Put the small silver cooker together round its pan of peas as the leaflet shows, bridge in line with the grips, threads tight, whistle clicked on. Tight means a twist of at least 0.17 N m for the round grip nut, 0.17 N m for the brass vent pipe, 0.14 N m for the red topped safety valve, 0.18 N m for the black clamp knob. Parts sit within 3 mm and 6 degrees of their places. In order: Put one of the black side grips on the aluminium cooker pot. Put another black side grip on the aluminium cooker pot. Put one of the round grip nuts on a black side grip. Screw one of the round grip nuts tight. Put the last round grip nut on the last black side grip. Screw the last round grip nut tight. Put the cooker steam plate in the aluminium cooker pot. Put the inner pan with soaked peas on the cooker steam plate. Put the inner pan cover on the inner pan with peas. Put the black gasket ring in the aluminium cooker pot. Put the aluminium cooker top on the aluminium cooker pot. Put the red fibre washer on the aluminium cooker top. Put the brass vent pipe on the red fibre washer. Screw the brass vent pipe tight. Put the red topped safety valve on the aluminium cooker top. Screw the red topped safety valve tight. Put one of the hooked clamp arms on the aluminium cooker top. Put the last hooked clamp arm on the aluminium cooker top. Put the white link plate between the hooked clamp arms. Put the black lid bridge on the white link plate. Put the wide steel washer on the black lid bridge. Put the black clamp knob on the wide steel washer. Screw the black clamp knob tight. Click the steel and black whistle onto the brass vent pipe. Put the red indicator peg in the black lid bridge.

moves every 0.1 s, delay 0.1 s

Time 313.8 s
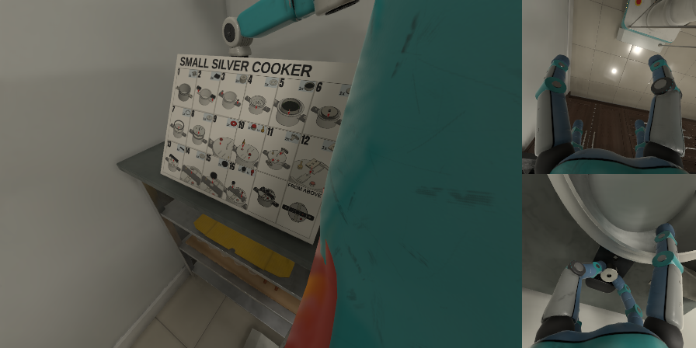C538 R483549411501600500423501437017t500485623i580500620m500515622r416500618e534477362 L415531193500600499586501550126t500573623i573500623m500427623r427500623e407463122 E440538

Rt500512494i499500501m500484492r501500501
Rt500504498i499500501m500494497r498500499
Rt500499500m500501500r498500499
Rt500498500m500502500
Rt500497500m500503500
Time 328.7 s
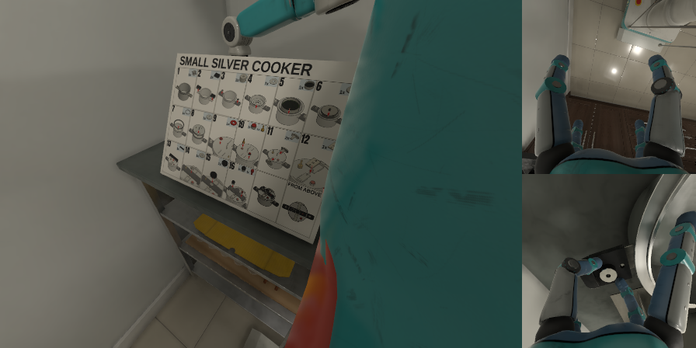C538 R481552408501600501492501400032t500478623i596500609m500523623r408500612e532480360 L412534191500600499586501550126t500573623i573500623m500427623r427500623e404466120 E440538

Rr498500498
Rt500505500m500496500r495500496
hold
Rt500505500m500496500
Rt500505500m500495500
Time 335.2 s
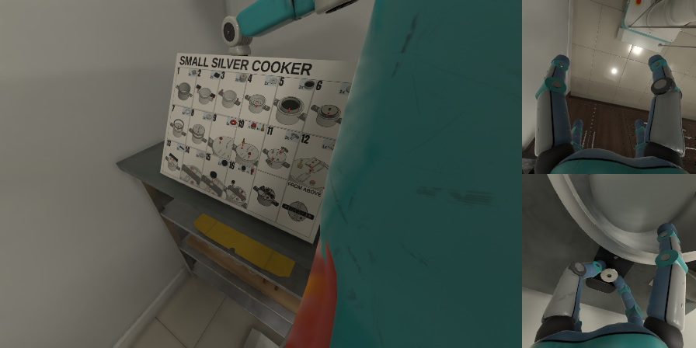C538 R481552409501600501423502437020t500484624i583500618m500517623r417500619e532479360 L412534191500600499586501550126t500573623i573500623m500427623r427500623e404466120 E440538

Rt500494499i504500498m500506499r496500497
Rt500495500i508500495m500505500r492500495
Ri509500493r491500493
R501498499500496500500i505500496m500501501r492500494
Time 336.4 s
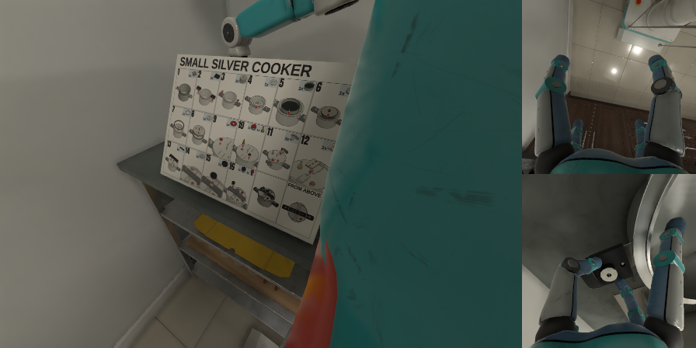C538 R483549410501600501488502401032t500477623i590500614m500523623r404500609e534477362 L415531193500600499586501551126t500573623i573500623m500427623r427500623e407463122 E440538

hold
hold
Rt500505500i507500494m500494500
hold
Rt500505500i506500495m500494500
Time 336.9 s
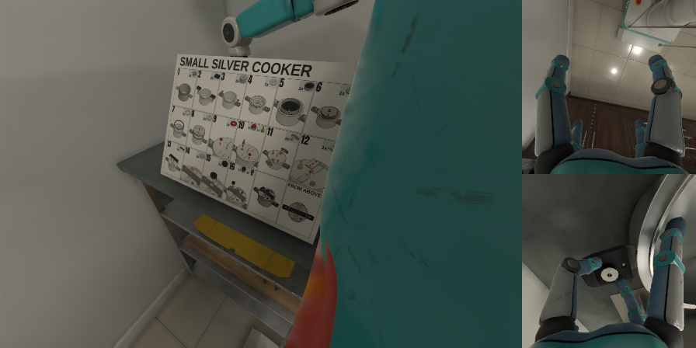C538 R483549410501600502493502400031t500478623i590500614m500522623r404500609e534477362 L415531193500600499586501550126t500573623i573500623m500427623r427500623e407463122 E440538

Rt500505500m500494500
Rt500505500m500494500
Rm500499500
R501498500500508500500t500506497m500490495r501500501
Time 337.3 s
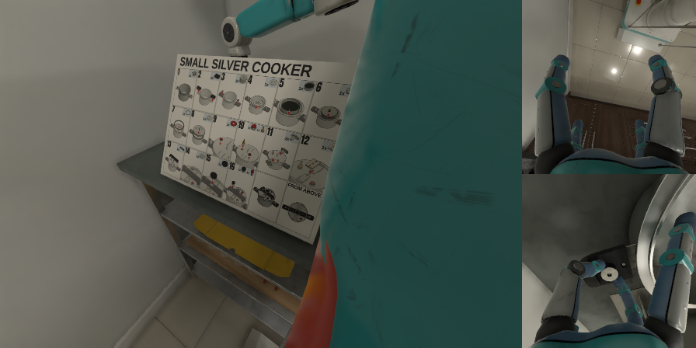C538 R483549410501600502493502400020t500483624i596500609m500516624r404500609e534477362 L415531193500600499586501550126t500573623i573500623m500427623r427500623e407463122 E440538

R501499499500522500500t500512493i497500503m500482489r505500504
R501498499500532500500t500516490i494500505m500475484
R501498499500535500500i493500505m500477486r505500504
R501498499500536501500t500516491i494500504m500477486r505500504e500497501
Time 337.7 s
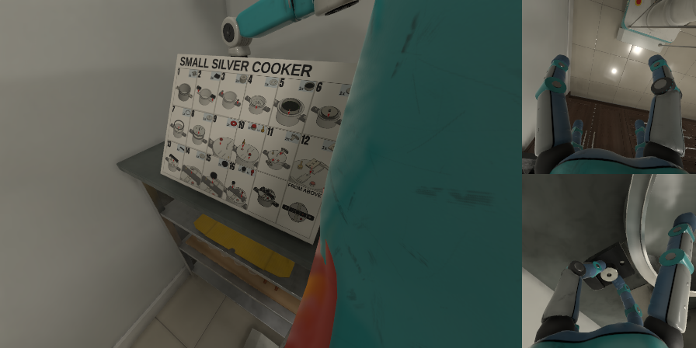C538 R485551408501600501465502406017t500485623i594500611m500515623r408500612e536478360 L416532190500600499586501550126t500573623i573500623m500427623r427500623e408465120 E440538

R501497499500536501500i495500504r505500504
R501497499500527500500i494500504r506500504
R501497499500513500500r506500504
hold
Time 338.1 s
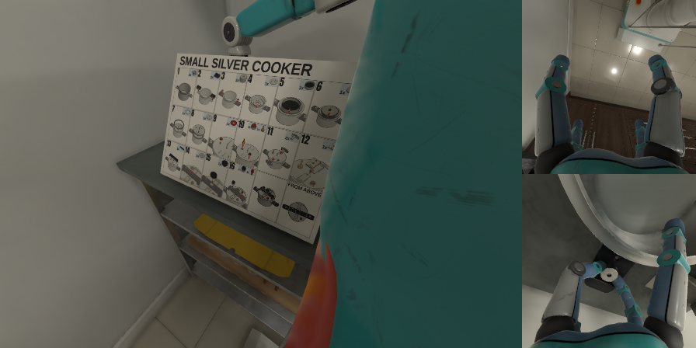C538 R482551409501600501425501434017t500485623i587500616m500515623r413500616e533478361 L414532191500600499586501551126t500573623i573500623m500427623r427500623e406465121 E440538

Ri495500503r505500503
Ri495500503
Rt500508496i498500501m500488494r501500501
Rt500499500i502500499m500499500r498500499
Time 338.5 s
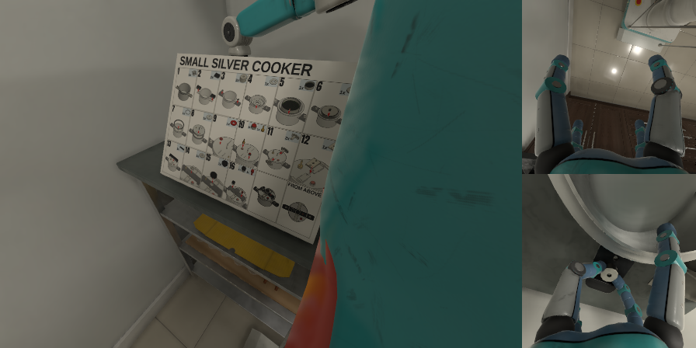C538 R482551409501600501423501436017t500485623i581500620m500515623r419500619e533478361 L414532191500600499586501551126t500573623i573500623m500427623r427500623e406465121 E440538

Rt500498500m500501500
Rt500498500i503500498m500503500
R501498500t500497499m500503499r499500499
Rt500495500i504500497m500506500r496500497
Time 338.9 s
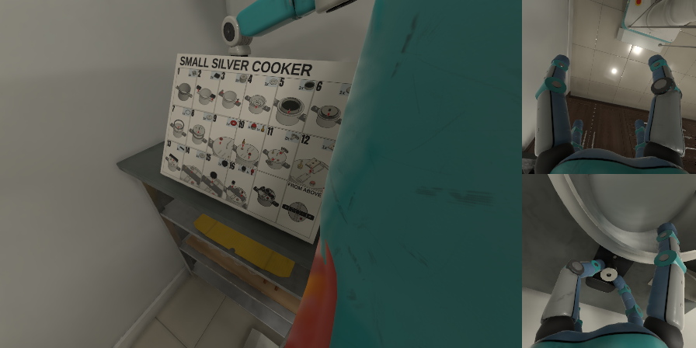C538 R481552409501600501423501436022t500482623i582500619m500517624r417500619e532479360 L412534191500600499586501550126t500573623i573500623m500427623r427500623e404466120 E440538

Ri509500494m500505500r492500495
Ri510500493r491500493
Ri509500493r491500493
Ri506500495
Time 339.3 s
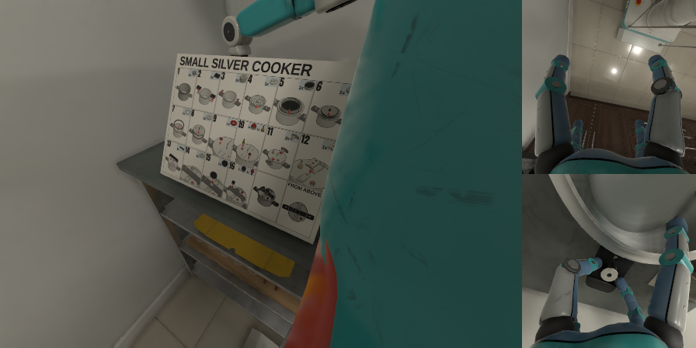C538 R481552409501600501423501436032t500478623i591500613m500522623r410500614e532479360 L412534191500600499586501550126t500573623i573500623m500427623r427500623e404466120 E440538

R501498499500496500500r495500496
R501498499500489500500
R502498500500478500500i502500499
R501499500500466500500
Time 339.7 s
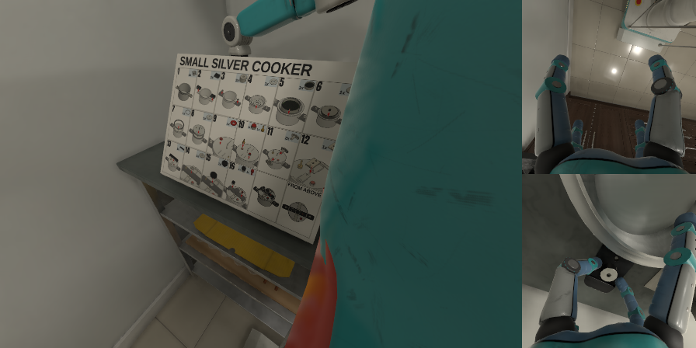C538 R481552408501600501431501427032t500477623i595500609m500523623r404500609e532479360 L412534191500600499586501550126t500573623i573500623m500427623r427500623e404466120 E440538

R500499500500459500500
R499498499500456500500
R500498499500466500500
R501498500500484500500
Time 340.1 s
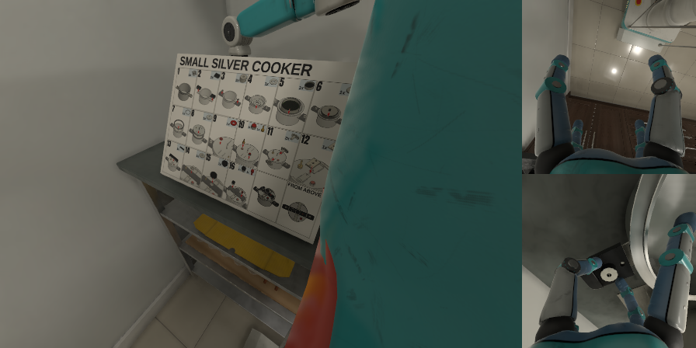C538 R481552408501600501484501401032t500477623i595500609m500523623r404500608e532480360 L412534191500600499586501550126t500573623i573500623m500427623r427500623e404466120 E440538

R501498500
hold
R501498500500500500500
Re498496501
hold
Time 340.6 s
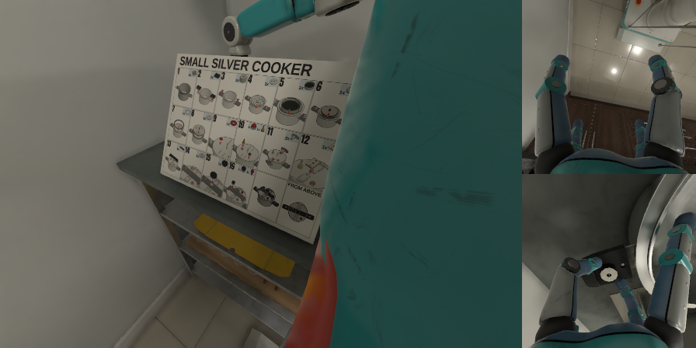C538 R481552408501600501492501400032t500477623i595500610m500523623r404500608e532480360 L412534191500600499586501550126t500573623i573500623m500427623r427500623e404466120 E440538

R500498499
hold
hold
Rt500505500m500494500
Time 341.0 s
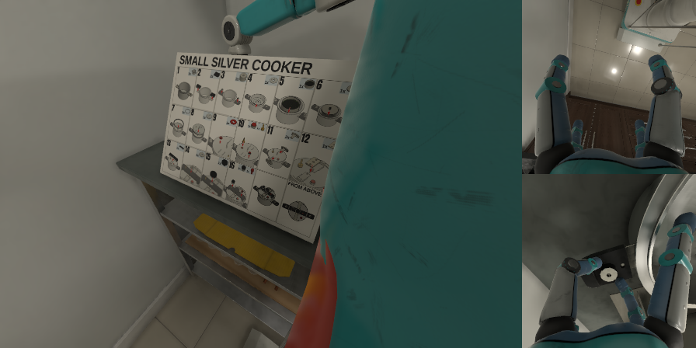C538 R481552408501600501492501400032t500477623i595500610m500523623r404500608e532479360 L412533191500600499586501550126t500573623i573500623m500427623r427500623e404466120 E440538

hold
Rt500505500
Rt500506500m500494500
Rt500505500m500494500
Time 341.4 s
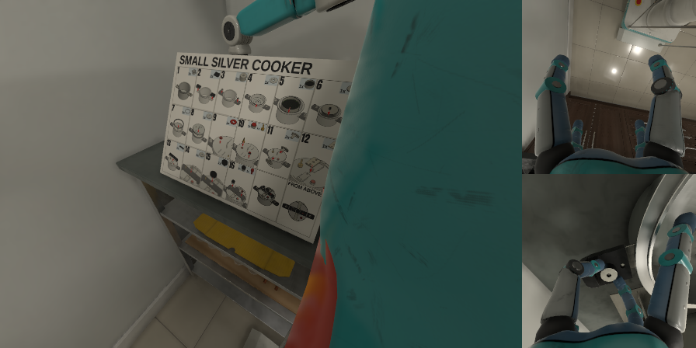C538 R481552408501600501492501400022t500482623i595500610m500517623r404500608e532479360 L412533191500600499586501550126t500573623i573500623m500427623r427500623e404466120 E440538

Rt500501500m500494500
R501498500500508500500t500506496i501500499m500491495r501500501
R501499500500522500500t500513493i498500502m500483490r504500503
R501499500500532500500t500518490i495500504m500477485r505500504
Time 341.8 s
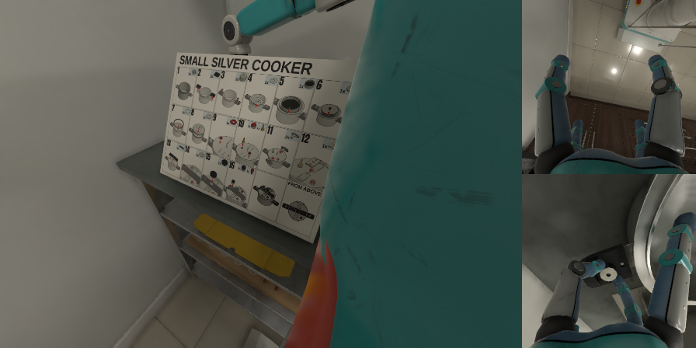C538 R481552408501600501483501401019t500484624i595500610m500515624r404500609e532479361 L412533191500600499586501550126t500573623i573500623m500427623r427500623e404466120 E440538

R501498500501535500500i493500505r505500504
R501498500501536500500i494500505m500477486r505500504
R501498500500536500500i494500504r505500504
R501498500500528500500i494500504r506500504
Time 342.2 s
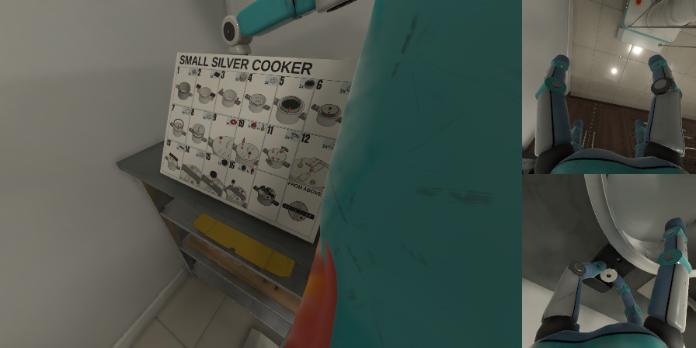C538 R481552408501600501436502424017t500485623i588500615m500515623r410500614e532479360 L412533191500600499586501550126t500573623i573500623m500427623r427500623e404466120 E440538

R501498500500513500500r506500504
Ri495500503r506500504
Ri496500502r506500503
hold
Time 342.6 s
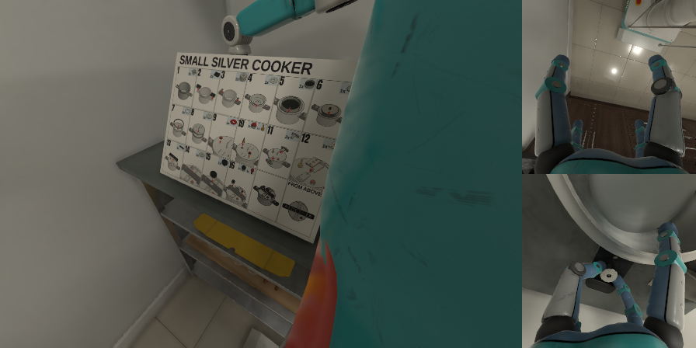C538 R481552409501600500423501437017t500485623i582500619m500515623r417500619e532479360 L412533191500600499586501550126t500573623i573500623m500427623r427500623e404466120 E440538

Rt500508496i499500500m500488494r501500501
Rt500499500i503500499m500499500r496500498
Rt500498500m500501500
Rt500497500i502500499m500502500
Rt500497500m500503500
Rt500494500i503500498m500507499r496500498
